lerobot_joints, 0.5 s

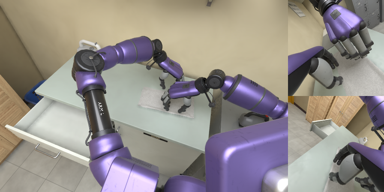R joints 93 -1 -85 77 99 -59 -19, 655 280 966, -1 1 -100, -6 100 1, 56, tips 26 41 217, 36 123 219, 7 123 219, -22 124 213, -48 128 191. L joints -62 136 55 78 148 -58 -72, 828 352 966, 0 -2 -100, -13 99 -2, 56, tips 27 -41 217, 37 -123 219, 7 -123 219, -21 -124 213, -48 -128 191. Torso joints 401. Camera 6 308 1807, 62 18 -77, 34 -94 6
{"right_j1.pos": 93.3, "right_j2.pos": -0.5, "right_j3.pos": -84.6, "right_j4.pos": 76.7, "right_j5.pos": 99.4, "right_j6.pos": -59.0, "right_j7.pos": -19.2, "right_grip.pos": 33, "right_thumb_x.pos": 26.4, "right_thumb_y.pos": 41.0, "right_thumb_z.pos": 217.3, "right_index_x.pos": 36.5, "right_index_y.pos": 122.6, "right_index_z.pos": 219.1, "right_middle_x.pos": 7.0, "right_middle_y.pos": 123.1, "right_middle_z.pos": 219.0, "right_ring_x.pos": -21.6, "right_ring_y.pos": 123.7, "right_ring_z.pos": 213.1, "right_little_x.pos": -48.2, "right_little_y.pos": 127.9, "right_little_z.pos": 191.1, "left_j1.pos": -62.5, "left_j2.pos": 136.1, "left_j3.pos": 55.0, "left_j4.pos": 77.7, "left_j5.pos": 147.5, "left_j6.pos": -58.4, "left_j7.pos": -71.6, "left_grip.pos": 33, "left_thumb_x.pos": 26.6, "left_thumb_y.pos": -40.8, "left_thumb_z.pos": 217.2, "left_index_x.pos": 36.8, "left_index_y.pos": -122.9, "left_index_z.pos": 219.5, "left_middle_x.pos": 6.9, "left_middle_y.pos": -122.8, "left_middle_z.pos": 219.0, "left_ring_x.pos": -21.4, "left_ring_y.pos": -123.8, "left_ring_z.pos": 212.8, "left_little_x.pos": -48.1, "left_little_y.pos": -127.5, "left_little_z.pos": 191.3, "t1.pos": 401.0}

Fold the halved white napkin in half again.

{"right_j1.pos": 93.0, "right_j2.pos": -5.4, "right_j3.pos": -84.4, "right_j4.pos": 70.1, "right_j5.pos": 100.5, "right_j6.pos": -59.3, "right_j7.pos": -23.7, "right_grip.pos": 33, "right_thumb_x.pos": 26.5, "right_thumb_y.pos": 40.6, "right_thumb_z.pos": 217.4, "right_index_x.pos": 36.5, "right_index_y.pos": 122.7, "right_index_z.pos": 219.1, "right_middle_x.pos": 6.9, "right_middle_y.pos": 123.0, "right_middle_z.pos": 218.9, "right_ring_x.pos": -21.6, "right_ring_y.pos": 123.6, "right_ring_z.pos": 213.1, "right_little_x.pos": -48.1, "right_little_y.pos": 127.7, "right_little_z.pos": 191.1, "left_j1.pos": -62.7, "left_j2.pos": 136.2, "left_j3.pos": 55.2, "left_j4.pos": 77.9, "left_j5.pos": 147.3, "left_j6.pos": -58.8, "left_j7.pos": -72.6, "left_grip.pos": 33, "left_thumb_x.pos": 26.7, "left_thumb_y.pos": -40.7, "left_thumb_z.pos": 217.2, "left_index_x.pos": 36.7, "left_index_y.pos": -123.5, "left_index_z.pos": 219.3, "left_middle_x.pos": 6.9, "left_middle_y.pos": -122.7, "left_middle_z.pos": 219.1, "left_ring_x.pos": -21.5, "left_ring_y.pos": -123.7, "left_ring_z.pos": 212.9, "left_little_x.pos": -48.0, "left_little_y.pos": -127.4, "left_little_z.pos": 191.2, "t1.pos": 398.5}
